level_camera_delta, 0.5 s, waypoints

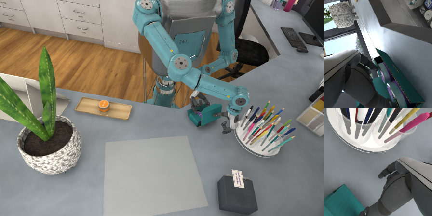R 389 715 574, -36 84 41, 55 54 -63, 59, tips 15 -3 125, 15 97 125, 6 43 74. L 313 724 672, 46 49 -74, 85 0 52, 55, tips 15 1 124, 15 -94 126, 6 -44 74. Base. Camera 773, 9 74 67, 99 -12 0

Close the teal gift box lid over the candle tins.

R495500530508498506501t500499500i499501500m500501500 L502509501502499501485t516498500i503503500m500500500 B500500500
